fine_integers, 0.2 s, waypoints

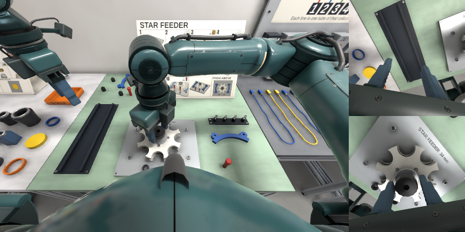R 311 46 76, 0 2 -100, 84 -54 -1, 48. L 371 290 161, -1 0 -100, -56 -83 0, 57. Base. Head 0 49. Camera 107 0 377, 66 0 -75, 0 -100 0
31068,4634,7640,-27453,-14947,-100,4823,37071,29014,16079,30012,-9259,-111,5711,0,0,0,6,8495

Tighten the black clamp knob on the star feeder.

31035,4657,7644,-23043,-21166,-156,4823,37099,29008,16124,30011,-9258,-116,5711,-7,-15,-1,-13,8480
